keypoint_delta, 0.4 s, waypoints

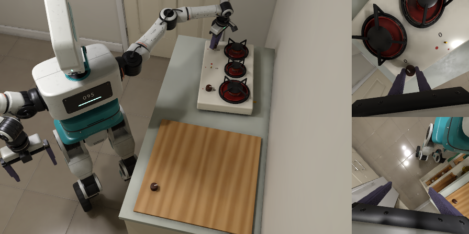R -515 1169 636, 0 100 0, 87 0 50, 128. L 219 1344 1523, -14 98 11, -62 0 -79, 33. Base. Camera 1452, 0 80 60, 100 0 0

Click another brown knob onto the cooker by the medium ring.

R500500500 L500504499506500508493500491 B500500500
